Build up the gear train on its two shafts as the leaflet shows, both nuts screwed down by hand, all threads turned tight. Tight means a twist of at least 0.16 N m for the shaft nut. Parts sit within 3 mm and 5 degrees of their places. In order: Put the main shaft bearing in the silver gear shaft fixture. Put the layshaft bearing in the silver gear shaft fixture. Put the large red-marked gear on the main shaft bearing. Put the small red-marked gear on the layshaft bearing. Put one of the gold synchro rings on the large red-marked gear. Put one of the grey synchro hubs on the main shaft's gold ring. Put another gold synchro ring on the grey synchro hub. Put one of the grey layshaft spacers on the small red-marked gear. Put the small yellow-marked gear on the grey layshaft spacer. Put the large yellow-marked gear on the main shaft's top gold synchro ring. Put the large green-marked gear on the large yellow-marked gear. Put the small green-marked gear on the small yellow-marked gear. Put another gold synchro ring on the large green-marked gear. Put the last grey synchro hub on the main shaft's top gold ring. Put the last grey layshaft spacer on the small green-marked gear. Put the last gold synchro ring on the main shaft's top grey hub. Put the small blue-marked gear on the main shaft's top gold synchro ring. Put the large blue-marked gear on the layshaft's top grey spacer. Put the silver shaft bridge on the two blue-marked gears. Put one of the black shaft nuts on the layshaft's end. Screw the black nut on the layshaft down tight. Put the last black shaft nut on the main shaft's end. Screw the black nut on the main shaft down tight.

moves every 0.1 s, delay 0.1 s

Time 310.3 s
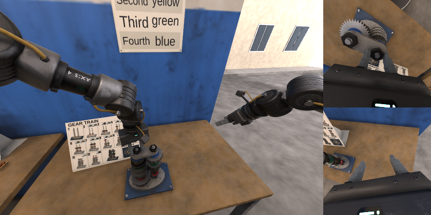C530 R575588363463576553582500557070e646542285 L470606332499600500411500454036e431501293 E489530

L502500500500477500514
L502500499500454500510
L501500500500443500500
L500500500500441500500
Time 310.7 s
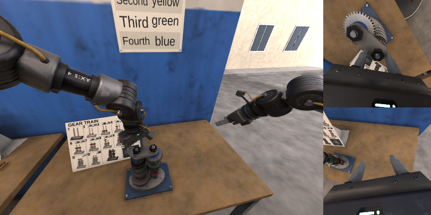C530 R575588363463576553582500557070e646542285 L471606331499600500438500422050e430503295 E489530

L499500500500442499500
L499500500500442500500
L500500500500443500500e494508505
L501500500500443500500
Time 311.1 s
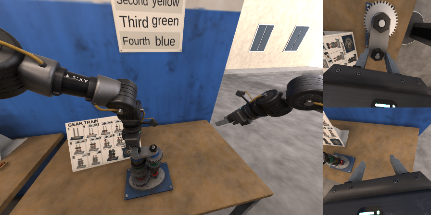C530 R575588363463576553582500557070e646542285 L471606332500600500517500401046e425508298 E489530

L500500500500442500500
L500500500500442500500
L499501500500443500500
L500500500500443500500
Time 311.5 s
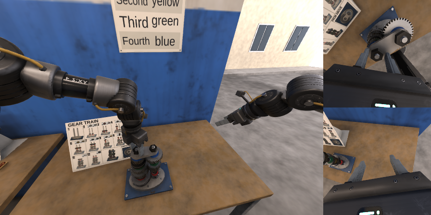C530 R575588363463576553582500557070e646542285 L471606332500600500585499447046e422512300 E489530

L500500499500443500500e497508504
L501500499500442500500
L500500500500443501500
L500499501500442500500
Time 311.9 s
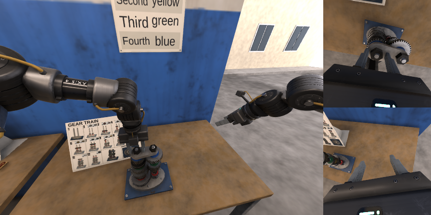C530 R575588363463576553582500557070e646542285 L471606331500600500596500527046e419516302 E489530

L499500500500443500500e497507503
L499500500500443500500e500499499
L500500500500442500500
L501500499500443500500e502497499
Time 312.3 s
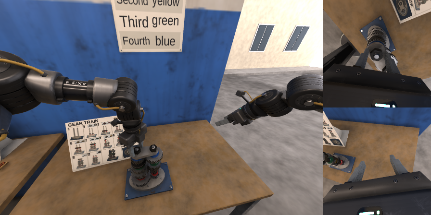C530 R575588363463577553582500557070e646542284 L471606332500600500544499590046e418519303 E489530

L500500500500442500500
L500500500500442500500e500500500
L499500500500442499500e500498499
L499500500500450500467
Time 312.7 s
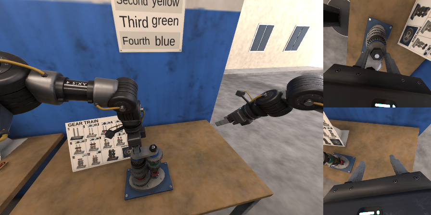C530 R575588363463576553582500557070e646542285 L471606332500600501463499593046e418519303 E489530

L499500500500489500500
L500500500499531500500e503494497
L501500500499553500500
L499500500500557500500
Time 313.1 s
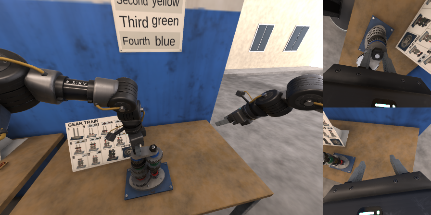C530 R575588363463576553582500557070e646542285 L471606332500600500464500593032e419518303 E489530

L499500500500558500500e504489495
L499500501500557500500
L500499501500557500500e507488494
L500499501500557500500
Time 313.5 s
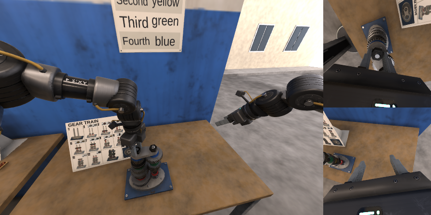C530 R575588363463576553582500557070e646542285 L471607332500600500545500589032e421514301 E489530

L500499501500558500500
L500499501500558500500e508488493
L500499502500558500500
L501500502500558500500
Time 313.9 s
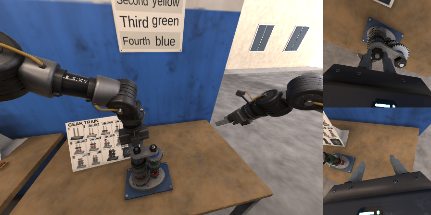C530 R575587363463576553582500557070e646542285 L471606331500600499597500526032e424509299 E489530

L501500502500558499500e509488493
L501500502500558499500
L501500501500557500500
L502500501500557499500
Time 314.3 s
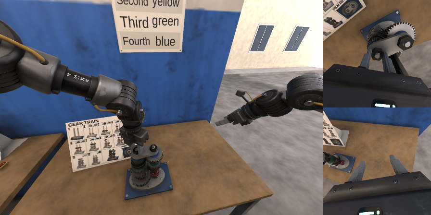C530 R575588363463576553582500557070e646542285 L470607331500600500584500446031e428505296 E489530

L502500501500558499500e503497498
L502500501500559499500
L502500501500558499500e499501501
L502500501500558500500e499501501
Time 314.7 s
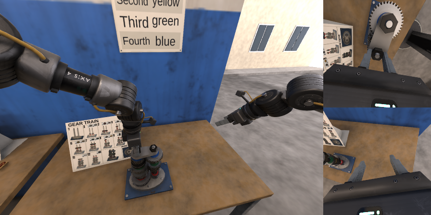C530 R576588363463576553582500557070e646542285 L470607331499600500515500401031e430502294 E489530

L502500500500557500500e498502501
L502500500500557500500
L502500500499558500500e500501500
L502500499499554500500
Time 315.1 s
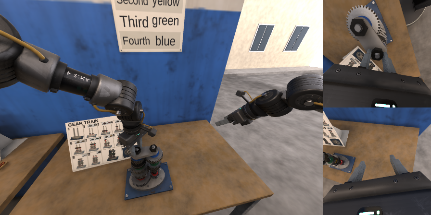C530 R576588363463577553582500557070e646542284 L470607332499600500437500422031e430502294 E489530

L502500499500535500500
L501500499500514500500
hold
hold
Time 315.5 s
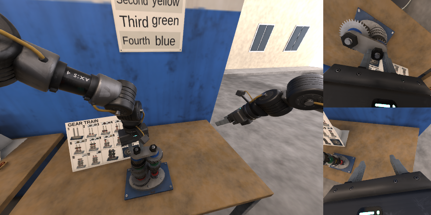C530 R575587363463576553582500557070e646542285 L470606332500600501411500454031e430502294 E489530

L501500499499476500515
L501500499499453500500
L501500499500443500500
L500500500500441500500
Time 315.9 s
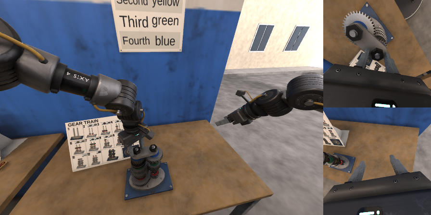C530 R575587363463576553582500557070e646542285 L471606332500600500437500422047e429504295 E489530

L500500500500441500500
L500500500500442500500
L500500500500442500500e494508505
L500500500500442500500
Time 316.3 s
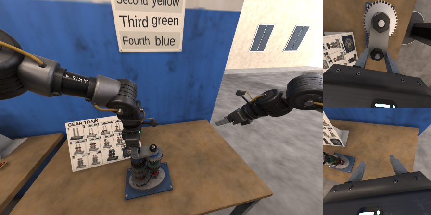C530 R575587363463576553582500557070e646542285 L471606331500600500517500401046e424508298 E489530

L501500500500442500500
L500500500500443500500
L500500500500442500500
L500500500500442500500e496509505
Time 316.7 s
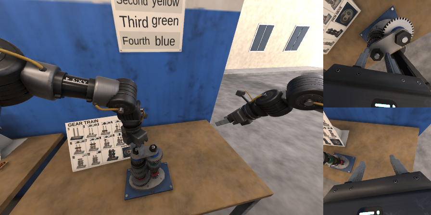C530 R575588363463576553582500557070e646542285 L471606331500600500584500446046e421512300 E489530

L500500499500442500500
L500500499500442500500
L500500500500443500500
L500500500500442500500e497508504
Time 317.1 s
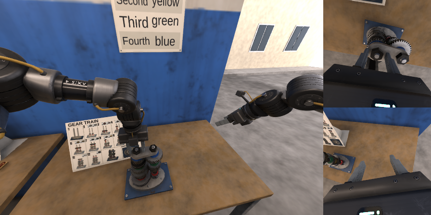C530 R575588363463576553582500557070e646542285 L471607331500600500596499527046e419517302 E489530

L500500500500442500500e501500500
L500500500499442500500e501500500
L500500500499443500500e500502501
L500500500500443500500e501498499
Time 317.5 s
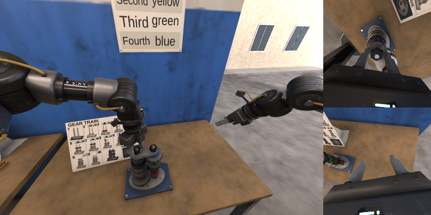C530 R575588363463576553582500557070e646542285 L471606332501600500544500590046e418519303 E489530

L500500500500443500500
L500500500500442500500e501500500
L500500500500442500500e501499500
L500500499500450500467
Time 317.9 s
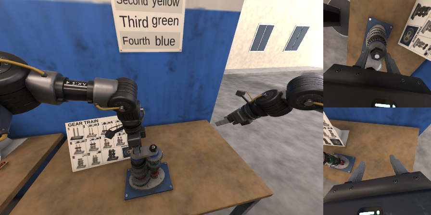C530 R575588363463576553582500557070e646542285 L471606332500600500463500593046e418519303 E489530

L500500499500488500500
L500500500500531500500e503493497
L501500500500554500500
L501500500500558500500
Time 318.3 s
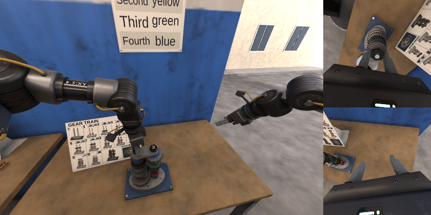C530 R576588363463576553582500557070e646542285 L471607331500600501464499593036e419518303 E489530

L500500500499558500500e505490495
L500500500500558500500
L500500500500558500500
L500500501500558500500e508488494
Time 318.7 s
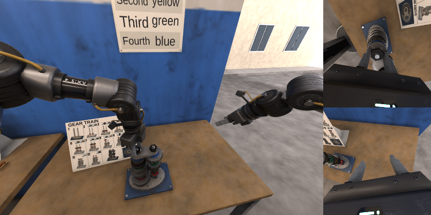C530 R575588363463576553582500557070e646542285 L471607331501600500545500589036e420514301 E489530

L500500501500558500500
L500500501500558500500
L500500501500558500500
L501500501500557500500
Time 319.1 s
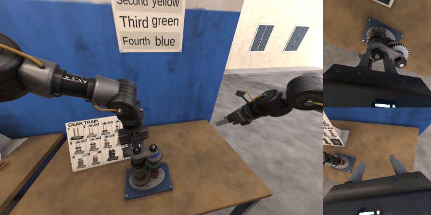C530 R575588363463576553582500557070e646542285 L471607331500600499597500526036e423510299 E489530

L501500501501558500500e511488493
L501500501501558500500
L501500501500558500500
L501500501500557500500
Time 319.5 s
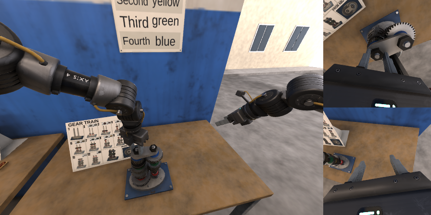C530 R575588363463576553582500557070e646542285 L471607331500600499584500445036e427505296 E489530

L501500501501557500500e506495497
L501500500500557500500
L502500500500558500500e500500500
L502500500500557500500
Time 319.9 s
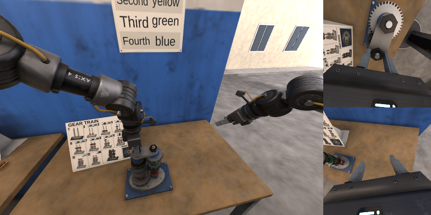C530 R575588363463576553582500557070e646542285 L471607331499600500516500401036e430503294 E489530

L502500500500558499500e499501501
L502500500500558499500
L502500500500558500500
L502500500500555500500
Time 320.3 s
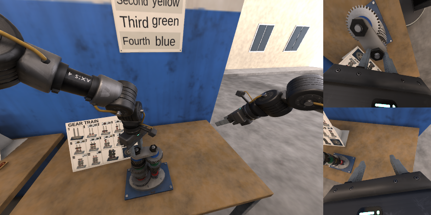C530 R575588363463576553582500557070e646542285 L471607332499600500438500422036e430503294 E489530

L501500501500536500500
L500500501500480500500
hold
hold
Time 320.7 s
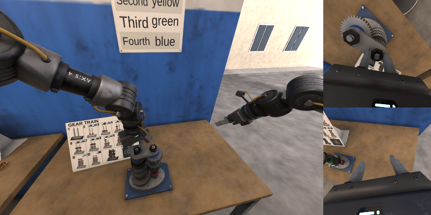C530 R575588363463576553582500557070e646542285 L471607331500600500426500433033e431501294 E489530

hold
hold
L500500501500500500500
L500499501500502500500
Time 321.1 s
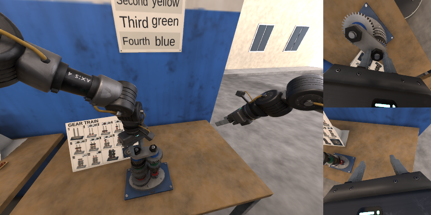C530 R575588363463576553582500557070e646542285 L471607331500600500428500431033e431502294 E489530

L500500501500503500500e497503502
L500500501500503500500e495505504
Le496504503
hold
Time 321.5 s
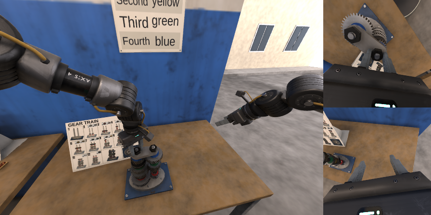C530 R575588363463576553582500557070e646542285 L471607331500600500425500434032e430503295 E489530

hold
L500500500500506500500
L500500500500511500500
L500500500500514500500
